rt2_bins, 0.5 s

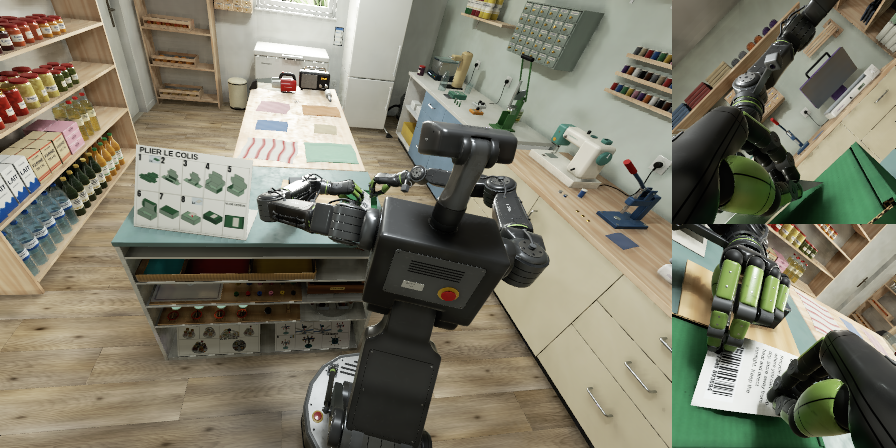R 551 162 976, 8 30 -95, 25 92 31, 0, tips 14 47 122, 22 51 125, 5 49 125, -12 51 122, -28 87 110. L 483 209 971, 18 -77 -61, 9 63 -77, 0, tips 15 -35 126, 21 -45 120, 5 -47 119, -10 -41 66, -21 -39 60. Base. Camera -583 192 1701, 77 7 -63, 19 -97 12

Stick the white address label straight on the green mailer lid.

0 127 131 124 128 128 128 254 128 128 128 128 128 128 128 128 128 128 128 128 128 128 128 128 128 127 128 128 128 255 127 131 127 128 121 131 128 126 127 128 128 128 128 128 128 128 128 128
